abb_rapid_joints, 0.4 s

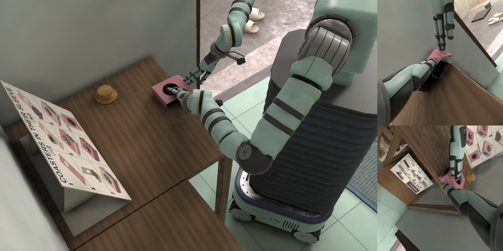R joints 63 17 -82 95 57 -92 73, 392 47 832, 6 -36 -93, 70 68 -22, 26, tips 47 87 63, 23 122 80, 3 129 85. L joints 18 54 -44 107 42 -40 26, 429 216 800, 17 -2 -99, -78 61 -15, 24, tips 42 -88 62, 22 -120 81, 3 -129 86. Torso joints 301. Base. Camera 63 1025 1906, 23 -55 -80, -93 -37 -2
T_ROB_R: MoveAbsJ [62.9,16.7,-82.2,95.2,57.3,-92.0,73.0], vmax, fine, tool0;
T_ROB_R: g_MoveTo 26.2;
T_ROB_R: Set_thumb [46.9,86.8,62.9];
T_ROB_R: Set_index [22.7,122.1,79.8];
T_ROB_R: Set_middle [3.2,129.2,85.3];
T_ROB_L: MoveAbsJ [17.6,54.1,-43.7,107.3,41.8,-40.3,26.1], vmax, fine, tool0;
T_ROB_L: g_MoveTo 23.7;
T_ROB_L: Set_thumb [42.3,-88.3,62.4];
T_ROB_L: Set_index [22.2,-120.2,81.0];
T_ROB_L: Set_middle [3.0,-129.1,85.7];
Set_torso [301.2];
Set_base [0.0,0.0,0.0];

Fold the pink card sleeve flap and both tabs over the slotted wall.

T_ROB_R: MoveAbsJ [65.1,12.1,-81.8,87.3,63.0,-93.7,69.4], vmax, fine, tool0;
T_ROB_R: g_MoveTo 26.1;
T_ROB_R: Set_thumb [47.0,86.8,62.9];
T_ROB_R: Set_index [22.7,122.2,79.9];
T_ROB_R: Set_middle [3.8,129.5,85.2];
T_ROB_L: MoveAbsJ [18.6,53.4,-44.6,106.1,42.1,-42.3,26.1], vmax, fine, tool0;
T_ROB_L: g_MoveTo 26.1;
T_ROB_L: Set_thumb [43.3,-83.9,67.2];
T_ROB_L: Set_index [22.2,-120.5,80.8];
T_ROB_L: Set_middle [6.1,-124.9,88.1];
Set_base [0.1,0.0,0.0];
